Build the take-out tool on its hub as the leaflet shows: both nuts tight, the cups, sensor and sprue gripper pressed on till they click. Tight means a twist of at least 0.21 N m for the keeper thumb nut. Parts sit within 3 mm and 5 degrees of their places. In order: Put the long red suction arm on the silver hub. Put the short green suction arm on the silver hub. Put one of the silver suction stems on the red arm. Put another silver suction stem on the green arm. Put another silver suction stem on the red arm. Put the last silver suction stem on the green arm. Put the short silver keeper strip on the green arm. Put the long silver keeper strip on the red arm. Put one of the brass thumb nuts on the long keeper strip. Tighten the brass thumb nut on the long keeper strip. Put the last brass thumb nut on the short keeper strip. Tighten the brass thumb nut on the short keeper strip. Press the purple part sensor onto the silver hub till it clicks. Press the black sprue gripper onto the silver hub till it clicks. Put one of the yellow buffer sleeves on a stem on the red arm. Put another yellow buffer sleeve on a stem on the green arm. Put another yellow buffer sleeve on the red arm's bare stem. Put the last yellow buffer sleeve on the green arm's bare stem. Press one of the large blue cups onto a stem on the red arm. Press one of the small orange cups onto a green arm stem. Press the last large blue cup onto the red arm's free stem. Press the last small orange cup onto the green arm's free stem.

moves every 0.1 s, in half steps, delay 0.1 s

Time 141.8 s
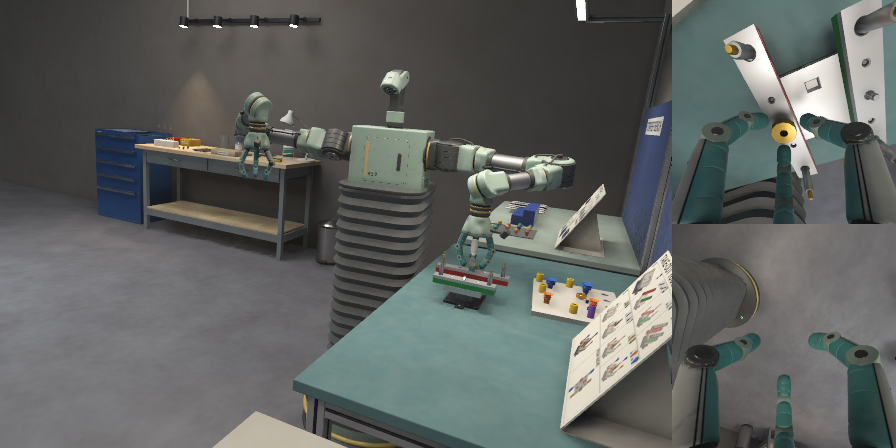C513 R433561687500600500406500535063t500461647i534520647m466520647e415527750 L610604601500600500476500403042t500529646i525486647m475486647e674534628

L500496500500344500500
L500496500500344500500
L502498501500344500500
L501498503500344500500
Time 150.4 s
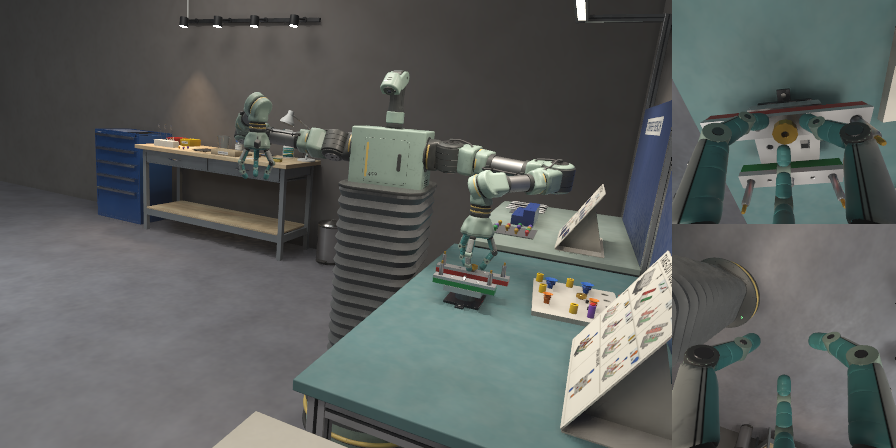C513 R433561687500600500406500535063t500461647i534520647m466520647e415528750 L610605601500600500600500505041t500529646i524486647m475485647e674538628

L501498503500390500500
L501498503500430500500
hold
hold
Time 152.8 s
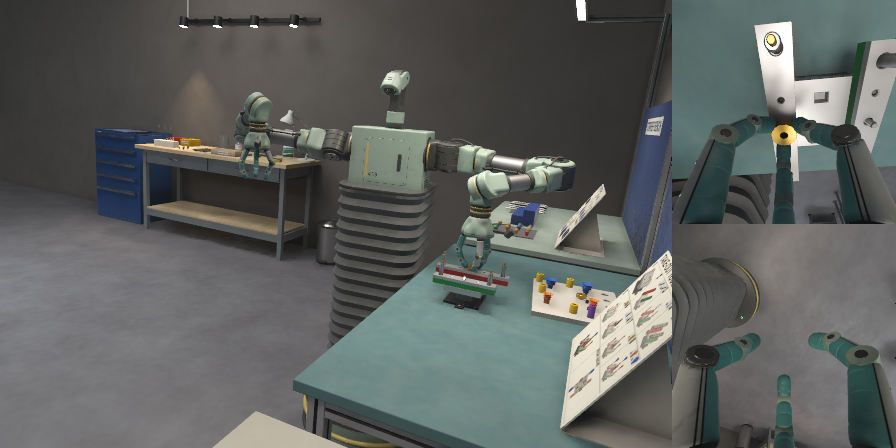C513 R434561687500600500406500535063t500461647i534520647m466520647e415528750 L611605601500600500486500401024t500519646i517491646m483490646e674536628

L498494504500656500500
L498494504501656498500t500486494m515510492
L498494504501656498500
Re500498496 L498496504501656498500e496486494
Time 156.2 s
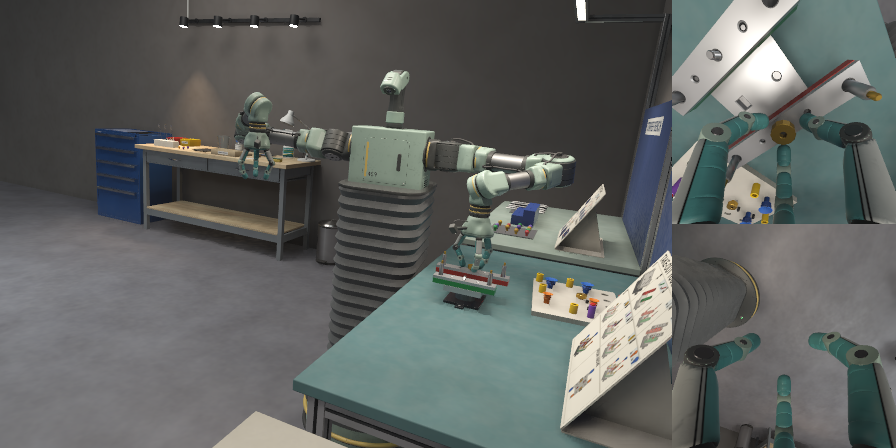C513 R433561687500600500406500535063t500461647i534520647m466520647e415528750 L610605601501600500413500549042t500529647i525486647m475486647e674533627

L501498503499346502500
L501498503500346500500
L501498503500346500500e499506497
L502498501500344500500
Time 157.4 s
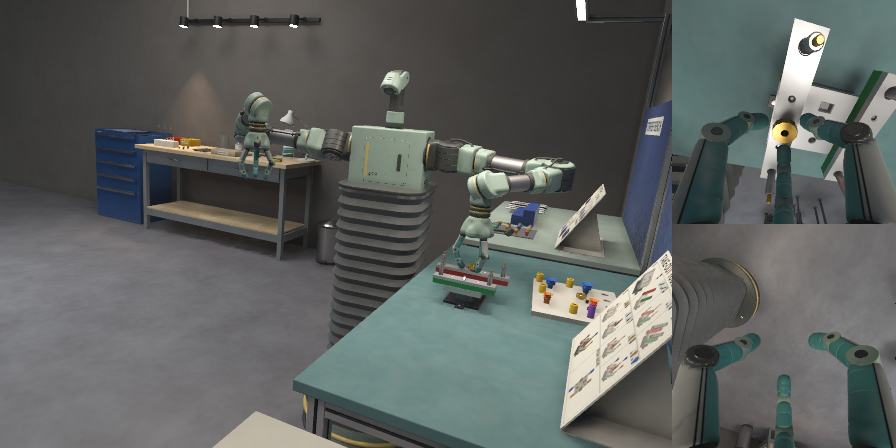C513 R433561687500600500406500535063t500461647i534520647m466520647e415528750 L610605601500600500538500407042t500529647i525486647m475486647e674537628

L502498501500344500500
L501498503500346500500e495504496
L501498503500346500500
L501498503500346500500
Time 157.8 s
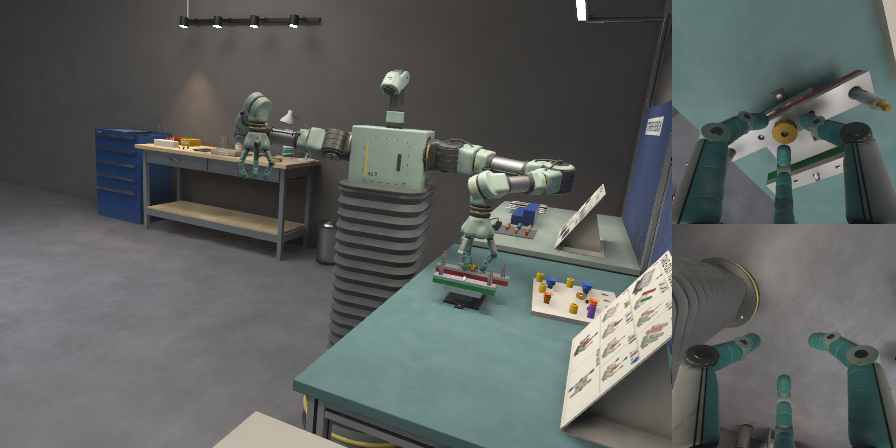C513 R433561687500600500406500535063t500461647i534520647m466520647e415528750 L610605601500600500594500465042t500529647i525486647m475486647e674538629

L499496502500344500500
L501498503500352500500
L501498503500390500500
hold
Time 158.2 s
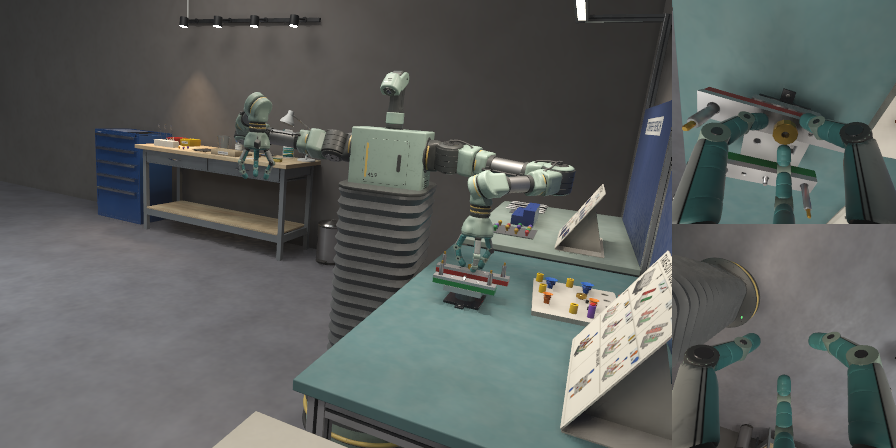C513 R433561687500600500406500535063t500461647i534520647m466520647e415528750 L610605601500600500590500544042t500529647i525486647m475486647e674539629

L502498501500472500500
hold
hold
hold
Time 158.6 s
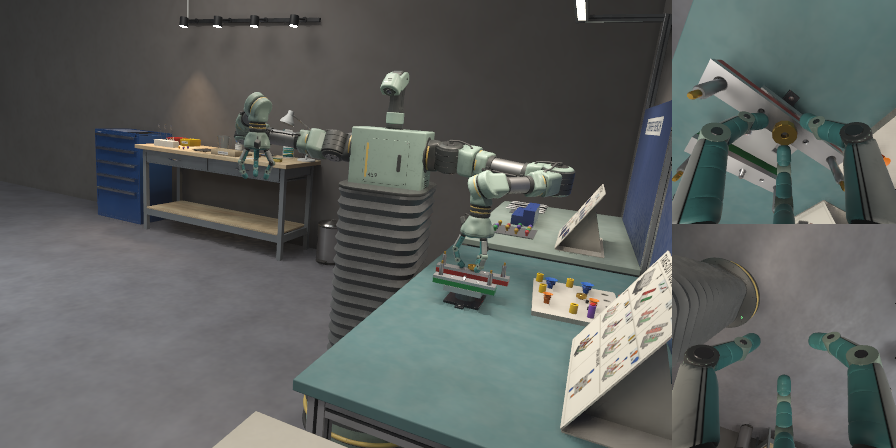C513 R433561687500600500406500535063t500461647i534520647m466520647e415528750 L610605601500600500574500567042t500529647i525486647m475486647e675540629

L499498502500502500500t500496500i496502500m504502500
L499498502500506500500t500489500i491505500m505503500
L501498503500520500500t500495500i494503500
L501498503500538500500t500495500i496503500m505503500
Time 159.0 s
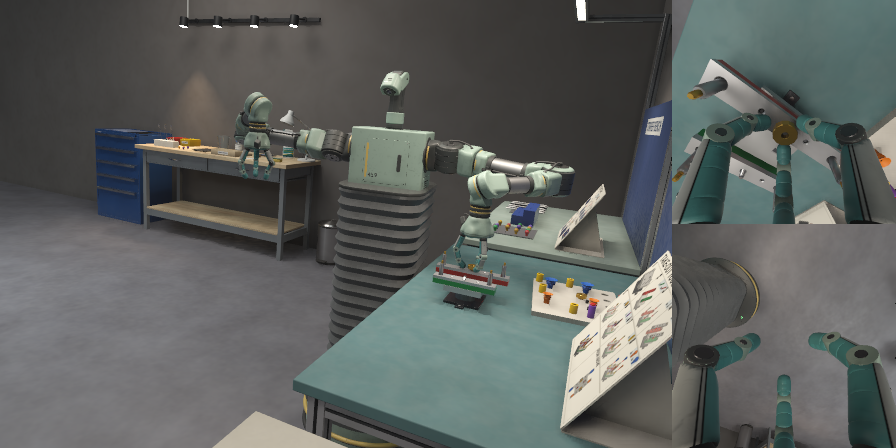C513 R433561687500600500406500535063t500461647i534520647m466520647e415528750 L610605601500600501574500567035t500525647i522487647m478487647e674540629

L502498501500570500500t500500499i497502500m505503500
L501498503500600500500t500493498i493504497m507504497
L501498503500624500500t500490496i489506494m512506494
L499498502500634500500t500489495i488507493m513506493
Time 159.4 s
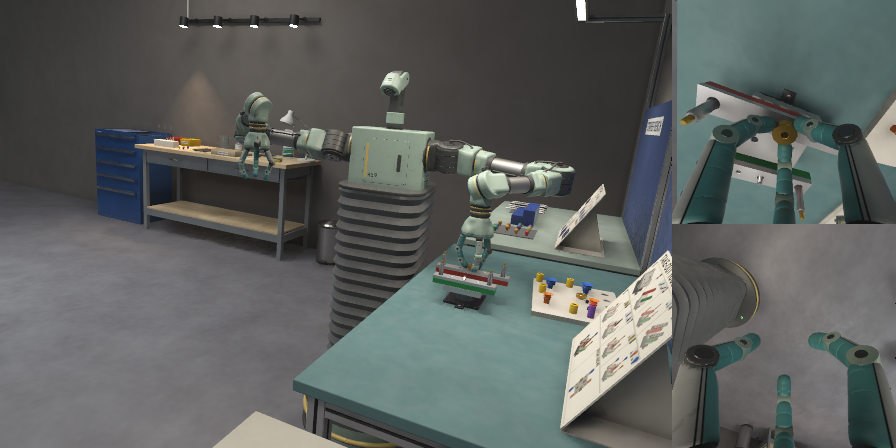C513 R433561687500600500406500535063t500461647i534520647m466520647e415528750 L610605601500600501594500535026t500521646i517490646m481490647e674540629

L499496502500640500500t500490496i489507494
L499496502500640500500i490506495m512505494
L499496502499642502500t500490496i489507494m513505494
L499496502500642500500t500488495i487508493m514506493
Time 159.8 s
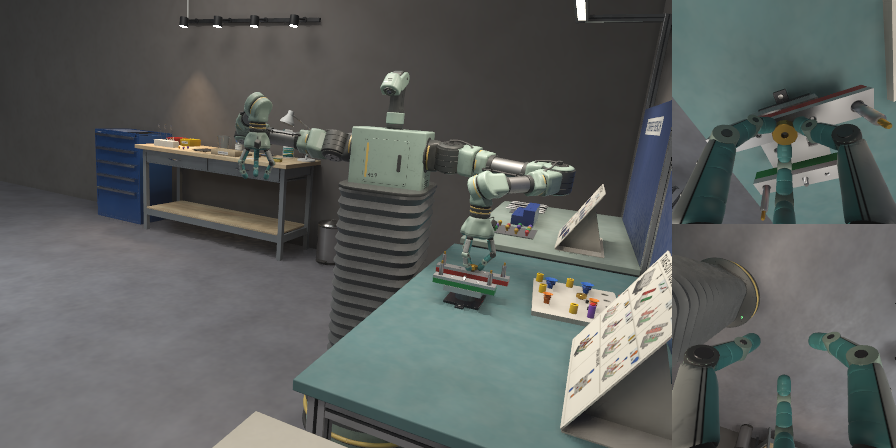C513 R434561687500600500406500535063t500461647i534520647m466520647e415528750 L610605601500600500593500463025t500521646i517491646m482490646e674539628

L499496502500642500500t500486494i485508492m515507492e498484495
L499496502500640500500i484509491m516508491
L499494502500640500500
L499496502500642500500m515508492
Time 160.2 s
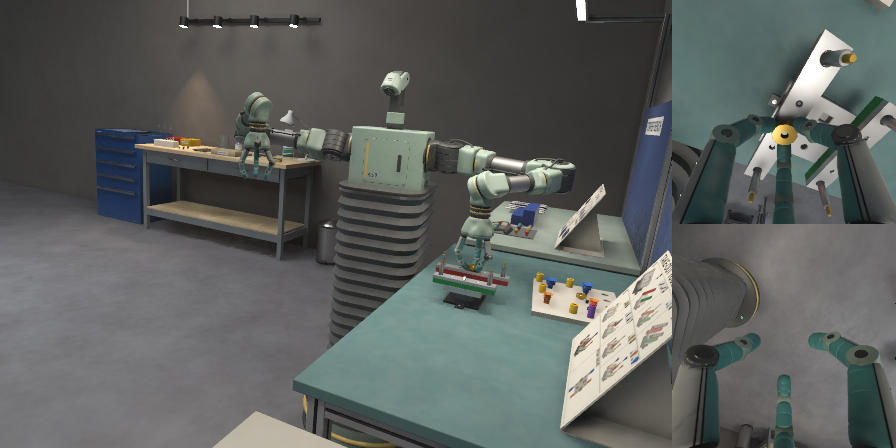C513 R434561687500600500406500535063t500461647i534520647m466520647e415528750 L611605601500600500543500410024t500520646i517491646m483490646e674537628

L498494504500642500500
L498494504500642500500
L498494504500642500500
L497494503500634500500
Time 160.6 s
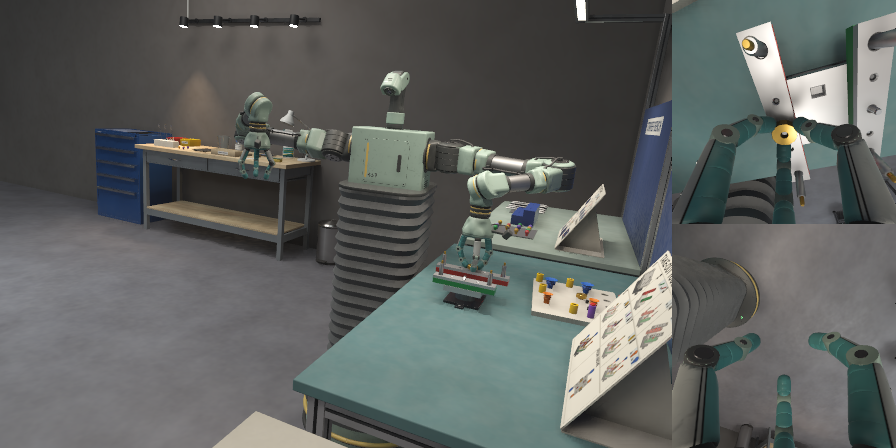C513 R434561687500600500406500535063t500461647i534520647m466520647e415528750 L611605601501600500470500404024t500520646i517491646m483490646e674536628

L498494504500600500500
hold
L498494504502526501500
hold
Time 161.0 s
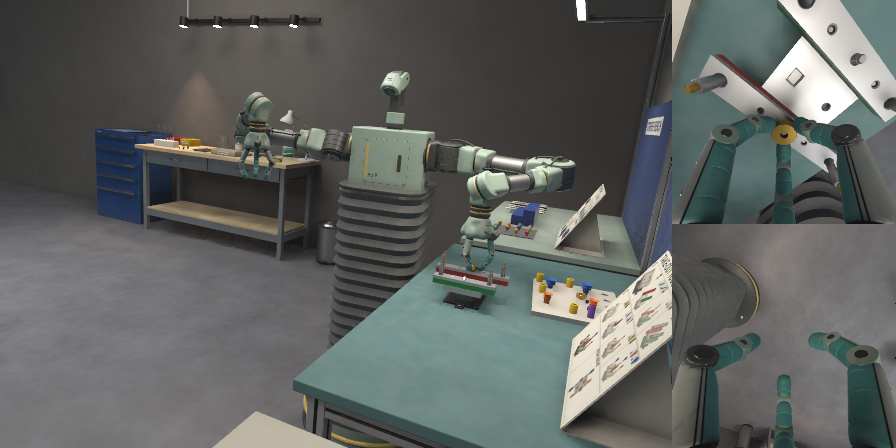C513 R434561687500600500406500535063t500461647i534520647m466520647e415528750 L610605601500600499427500431024t500520646i517491646m483489646e674535628

hold
L498494504500500500500
Lt500485493i480510489m517511491
L498496504500502500500t500479489i473514483m524515485
L498496504500506500500t500478488i473515482m525515483
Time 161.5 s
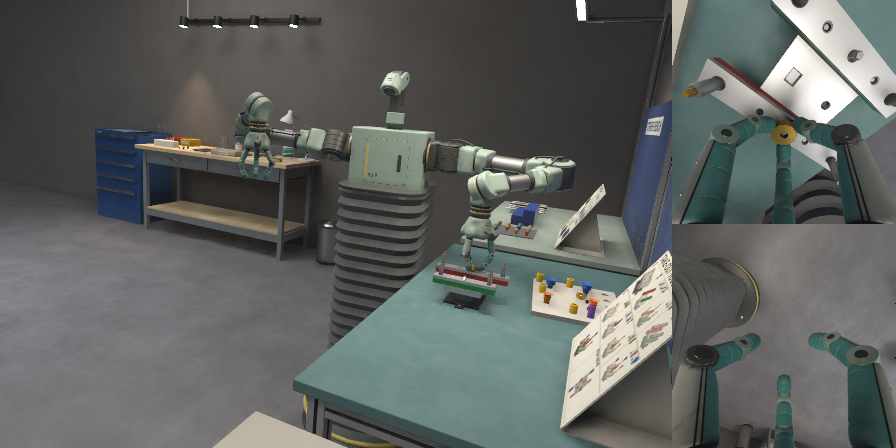C513 R434561687500600500406500535063t500461647i534520647m466520647e415528750 L610605601500600500426500433024t500519646i517491646m483489646e674535628

L498496504500518500500i473515481
L498494505500534500500m525515483
L498494505500560500500
L498494505500584500500e498488495
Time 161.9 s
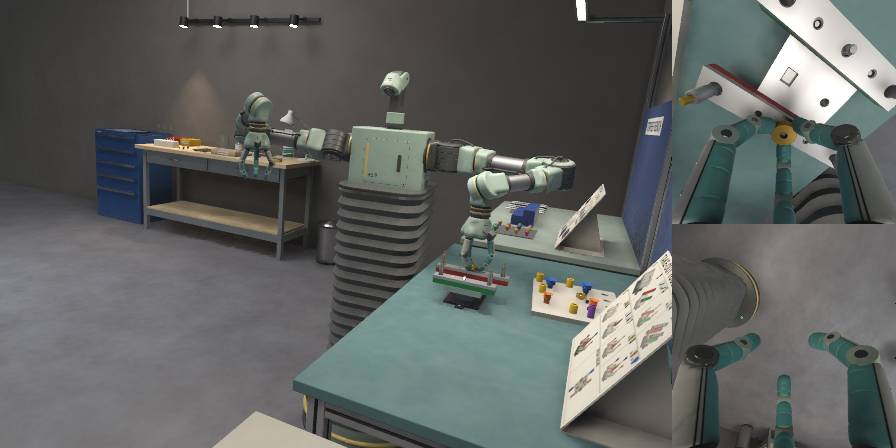C513 R434561687500600500406500535063t500461647i534520647m466520647e415528750 L610605600500600500419500442023t500519646i517490646m483490646e674535628

L498494504500600500500
L500494504500604500500
L500494504500592500500
L500494504500574500500
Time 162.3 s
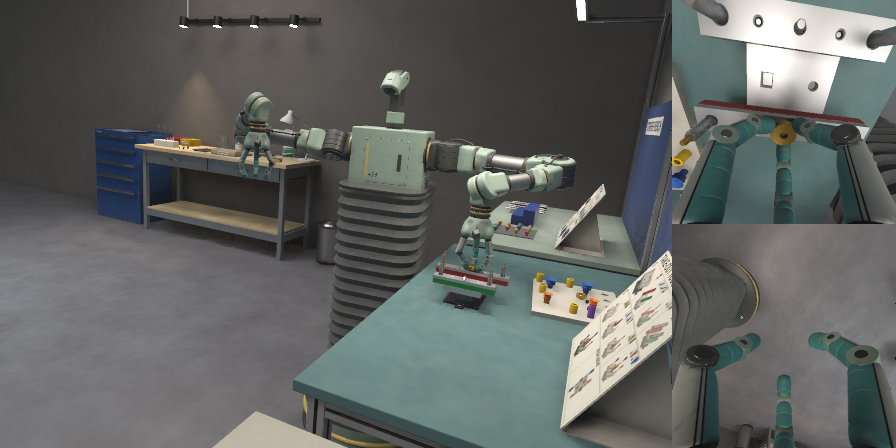C513 R434561687500600500406500535063t500461647i534520647m466520647e415528750 L610605601500600500401500488023t500519646i517490646m483490646e674534628

L500494504500560500500
L500494504500552500500
L500494504500548500500
L500494504500546500500
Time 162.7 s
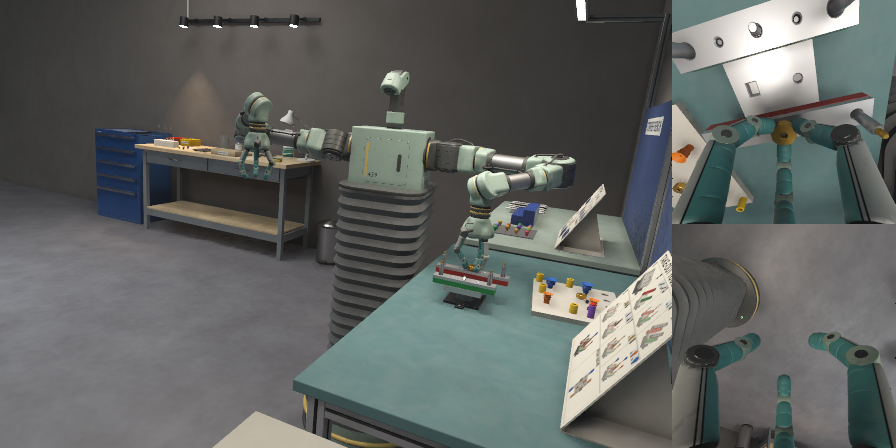C513 R434561687500600500406500535063t500461647i534520647m466520647e415528750 L610605601500600500402500522023t500519646i516490646m482490646e674533628

L500494504500546500500
L500494504500548500500
L500494504500548500500i474518482m527513483
L500494504500548500500
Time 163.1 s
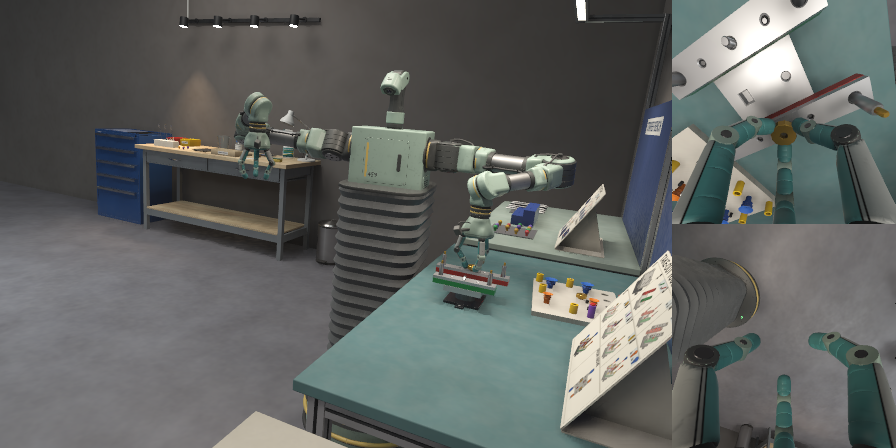C513 R434561687500600500406500535063t500461647i534520647m466520647e415528750 L610605601500600499411500545023t500519646i516489646m482491646e674533628

L500494504501546498500
L500494504501546498500
L500494504500548500500
L500494504500546500500
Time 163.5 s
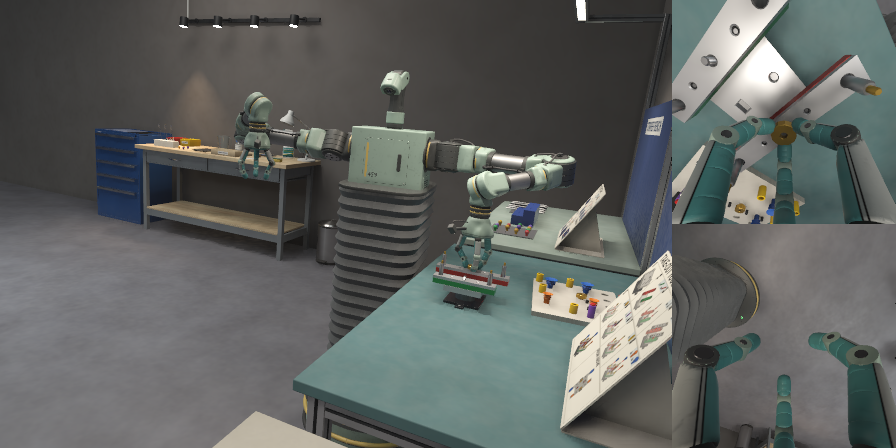C513 R434561687500600500406500535063t500461647i534520647m466520647e415528750 L610605601500600500424500565023t500519646i516489646m482491646e674533628

L500494504500538500500i475519481m528512482
L500494504500530500500
L500494504500522500500i477520481m529511482
L502494505500518500500
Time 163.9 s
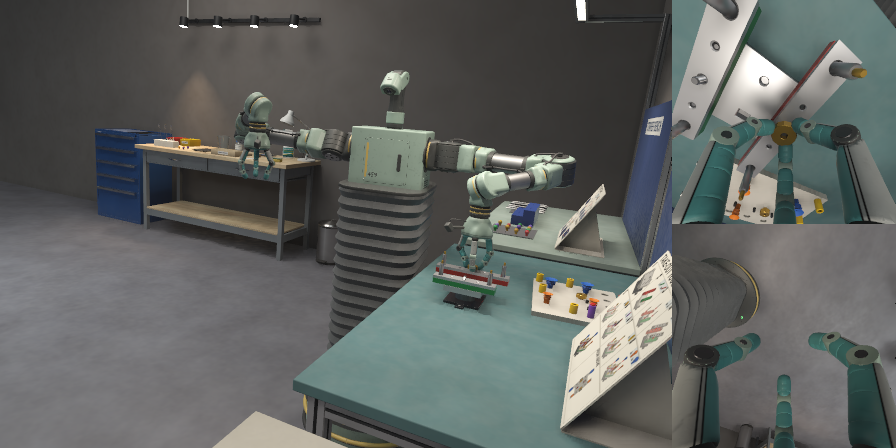C513 R433561687500600500406500535063t500461647i534520647m466520647e415528750 L610605601500600500439500579023t500519646i515488646m481491646e674533628

L502494505500516500500
L503494503500516500500i477521482m530510482
L503494503500516500500
L503494503500518500500
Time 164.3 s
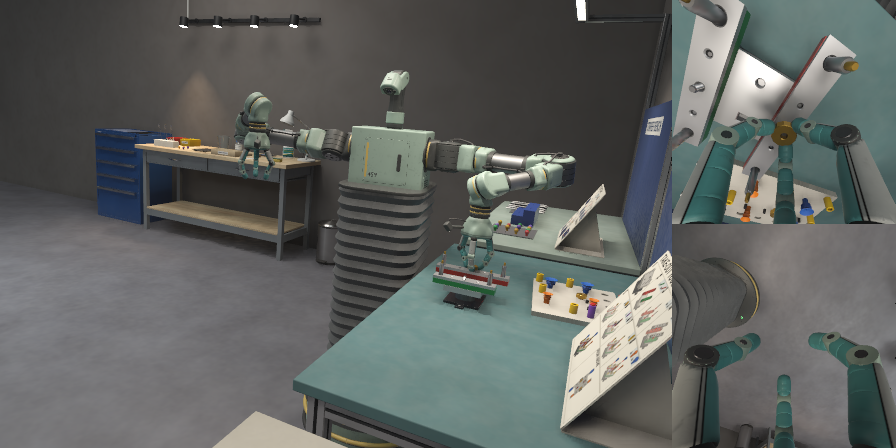C513 R433561687500600500406500535063t500461647i534520647m466520647e415528750 L610605601500600500445500583023t500519646i515488645m481491646e674533628

L501498503500500500500i477522482m531509482
hold
Li475518482m531508482
Li474515482
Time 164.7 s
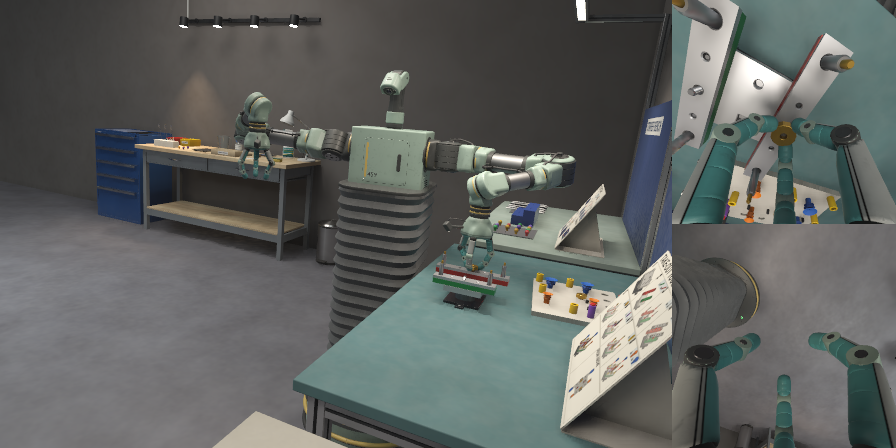C513 R433561687500600500406500535063t500461647i534520647m466520647e415528750 L610605601500600500447500585023t500518645i517494645m481491646e674533628

hold
Lt500482490i476512485m527511484
Lt500492496i489506494m514504494
L504496502t500501500i501500500m501500500
L504494502t500502500i502500500m499499500
Lt500503500i503499500m498499500
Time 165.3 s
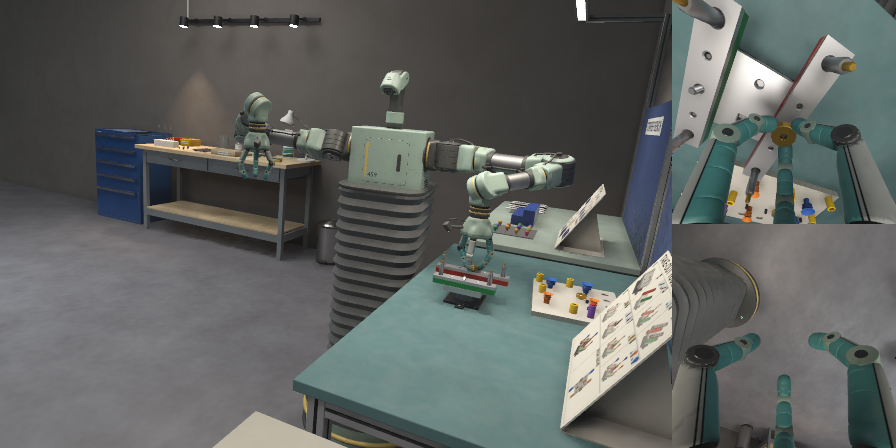C513 R433561687500600500406500535063t500461647i534520647m466520647e415528750 L610605601500600500446500584024t500518645i517493645m480490646e674533627

Lt500503500i503499500m497498500
Lt500507500i506495500m495496500
L499496502m497497500
Lt500505501i503495501
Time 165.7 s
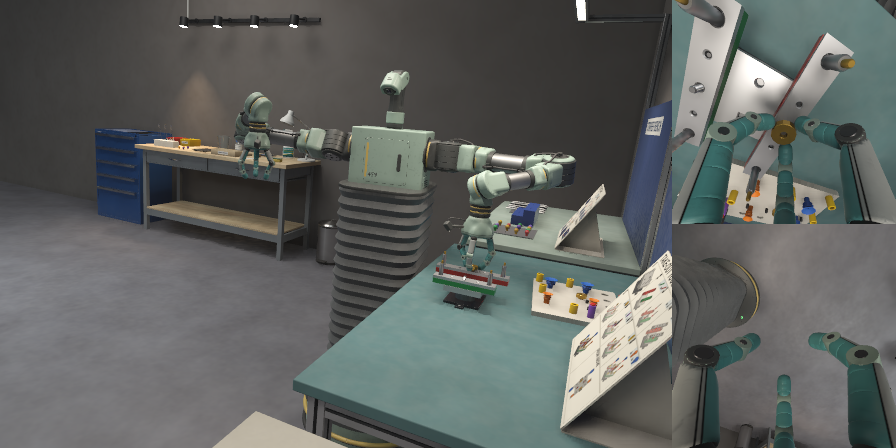C513 R433561687500600500406500535063t500461647i534520647m466520647e415528750 L610605601500600500446500584033t500524646i522491646m476488647e674533628

Lm500499500
Lm500499500
Lt500502500i501498500m499498500
L503486503500498500500t500503500i503498500m497498500
L507468505500496500500
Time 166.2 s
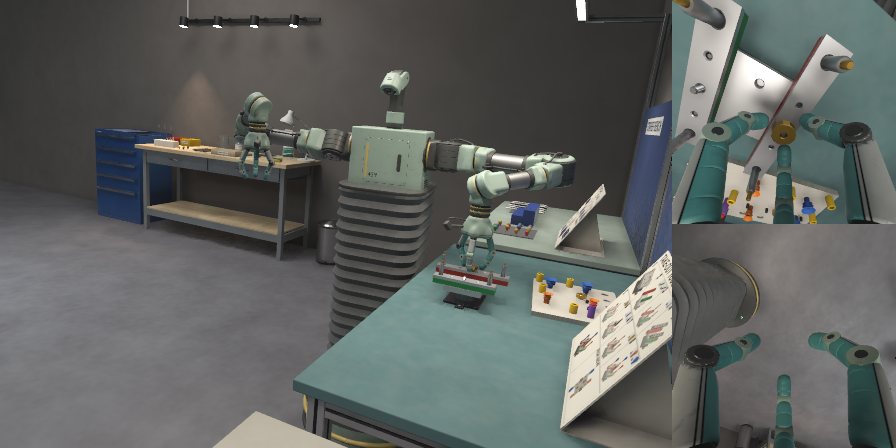C513 R433561687500600500406500535063t500461647i534520647m466520647e415528750 L610605601500600500446500584042t500529647i525486647m475486647e674532628

L525460513500484500500
L546464524500470500500
L568476534500458500500
L580486537500450500500
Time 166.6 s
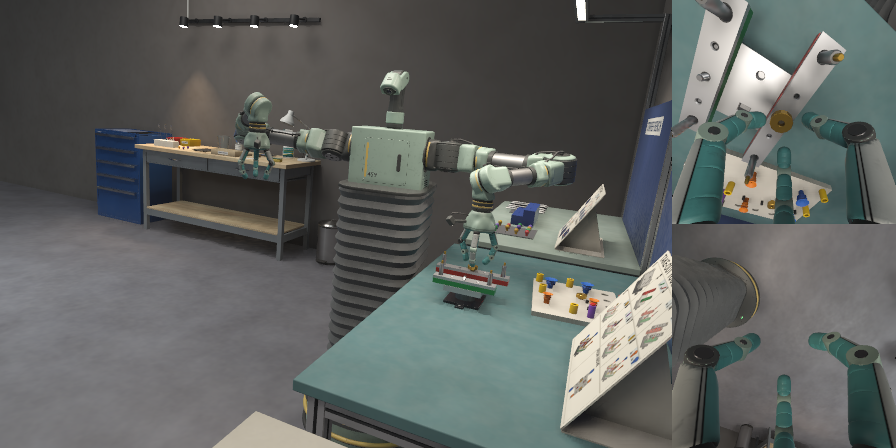C513 R433561687500600500406500535063t500461647i534520647m466520647e415528750 L613600602500600500441500581048t500532647i528484647m472484647e676532631

L587492536500448500500
L588496534500446500500
L589498530500446500500
L590498528500446500500
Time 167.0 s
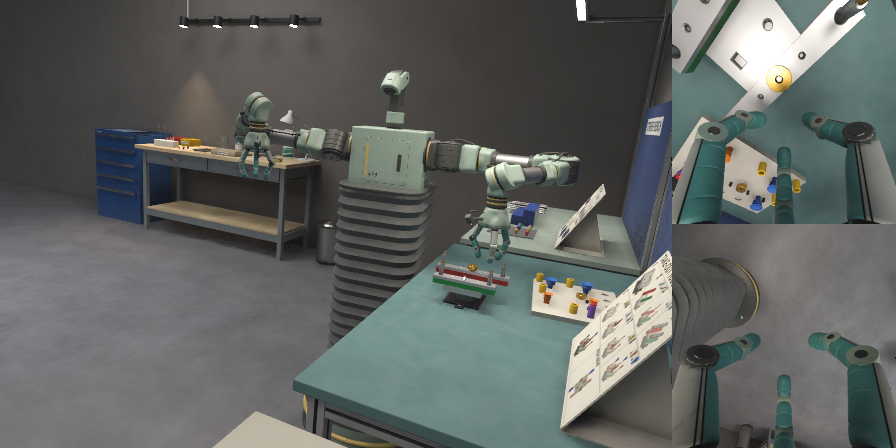C513 R434561687500600500406500535063t500461647i534520647m466520647e415528750 L625599607500600500422500562048t500532647i528484647m472484647e685533644

L593498523500446500500
L592498518500446500500
L594498515501446498500e523516578
L594498510501446498500
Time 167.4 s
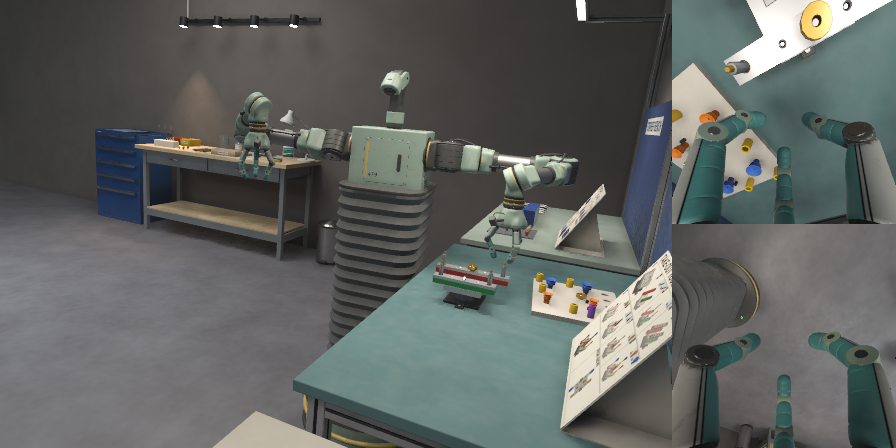C513 R433561687500600500406500535063t500461647i534520647m466520647e415528750 L639599611499600500407500538048t500532647i528484647m472484647e691535658

L593498506500448500500
L593498501500448500500
L594498495498448499500
L593498492499446497500e506508537
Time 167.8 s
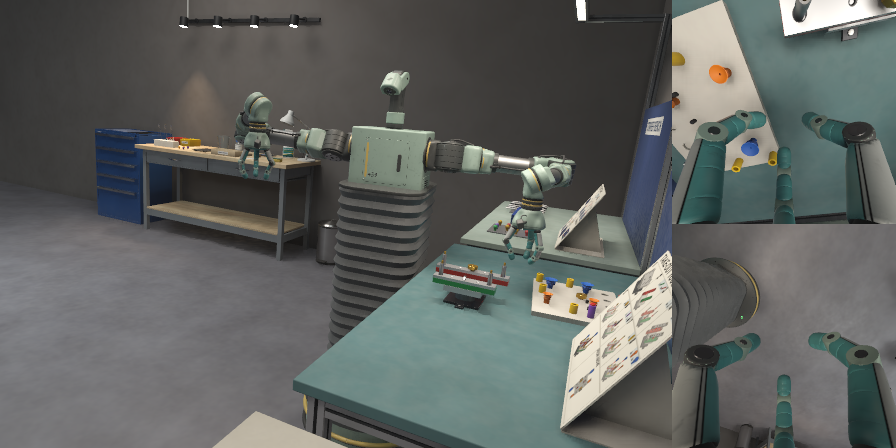C513 R434561687500600500406500535063t500461647i534520647m466520647e415528750 L653599612499600500401499510048t500532647i528484647m472484647e694537670

L593498488501446498500e503512528
L590498483500446500500e502506516
L590498478500446500500e500506509
L589500476500446500500
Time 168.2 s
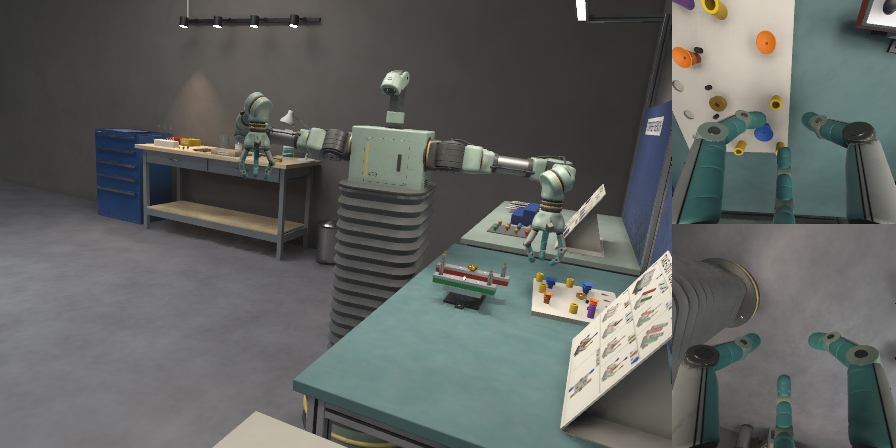C513 R433561687500600500406500535063t500461647i534520647m466520647e415528750 L667599610500600500402500481048t500532647i528484647m472484647e695539675

L587502470501446498500
L586504468501446498500
L581512464499448497500
L580518463498448499500e495508472
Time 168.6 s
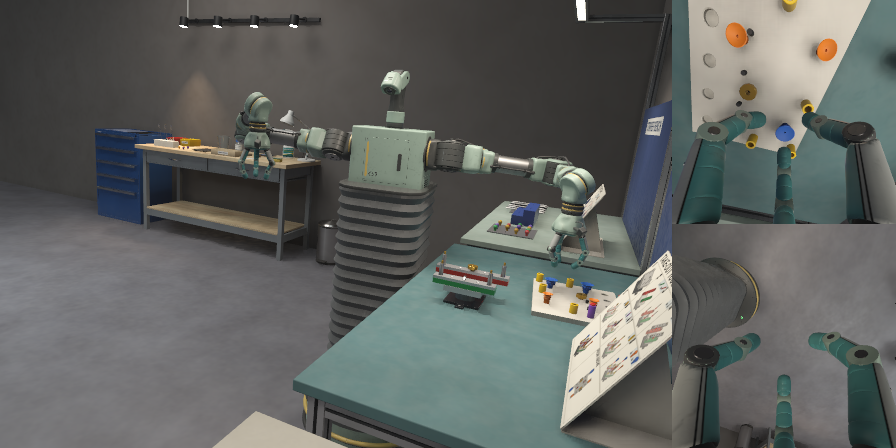C513 R434561687500600500406500535063t500461647i534520647m466520647e415528750 L681599605500600500411500454048t500532647i528484647m472484647e694539674

L569532467498450499500
L556544472498456499500
L537548481499468497500
L519544491499480497500
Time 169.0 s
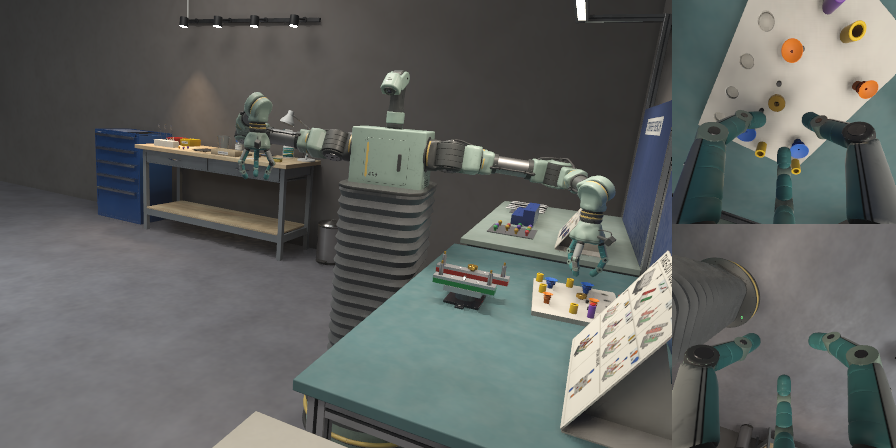C513 R434561687500600500406500535063t500461647i534520647m466520647e415528750 L692604600500600500427500432048t500532647i528484647m472484647e694540670

L508532497
hold
hold
hold
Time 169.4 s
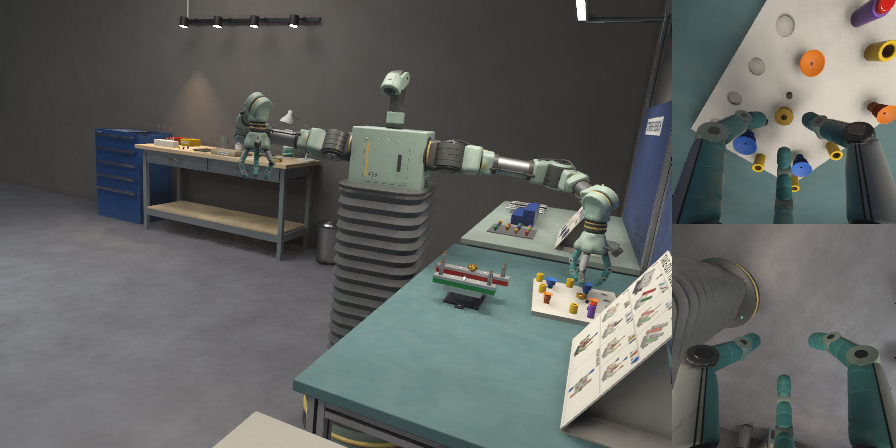C513 R434561687500600500406500535063t500461647i534520647m466520647e415528750 L695610598501600500433501426048t500532647i528484647m472484647e693540668

hold
L498510505
L499524508
L499538508
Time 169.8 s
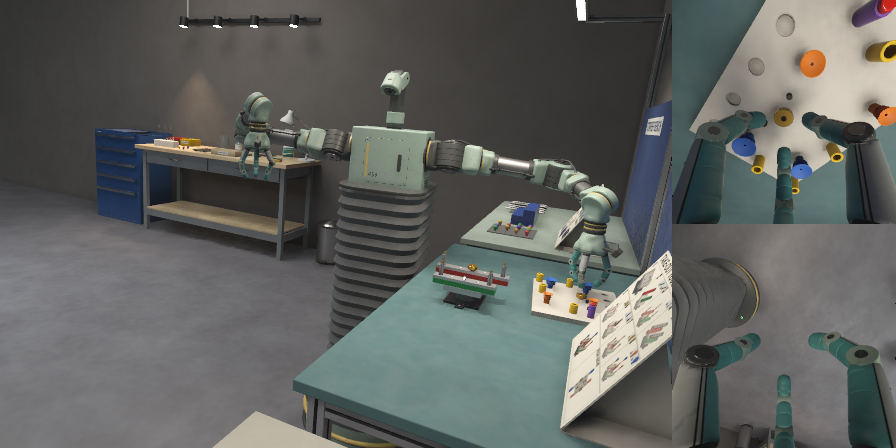C513 R434561687500600500406500535063t500461647i534520647m466520647e415528750 L695611598501600500433500426048t500532647i528484647m472484647e693540668

L500544504
L499540502
L499534502
hold
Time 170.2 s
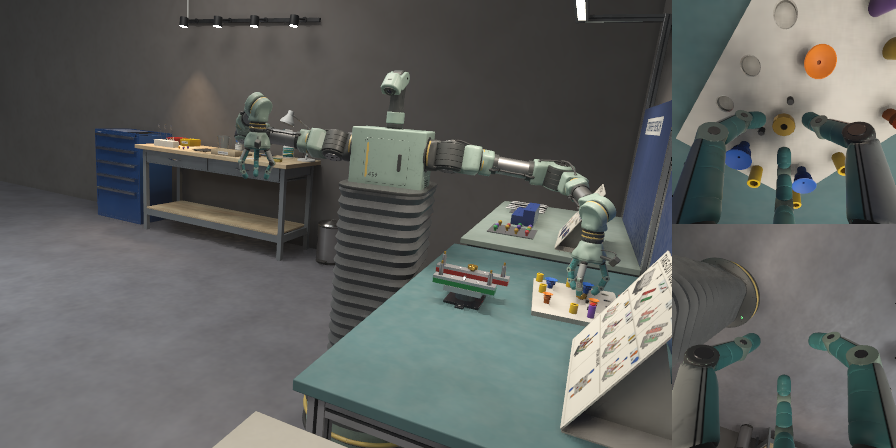C513 R434561687500600500406500535063t500461647i534520647m466520647e415528750 L695618599501600500433501426048t500532647i528484647m472484647e693541667

hold
hold
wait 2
L499500502t500491500i492504500m507504500
Lt500488500i489506500m510506500
